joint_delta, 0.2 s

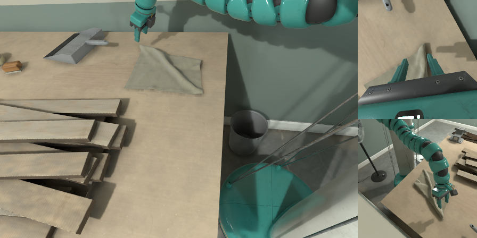R joints -65 24 24 7 10 -26 -5, 774 186 916, 44 13 -89, 45 -89 10, 50. Torso joints 668. Camera 15 465 1318, 55 -29 -79, -56 -82 -9

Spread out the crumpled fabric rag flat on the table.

R498477523534591458426500
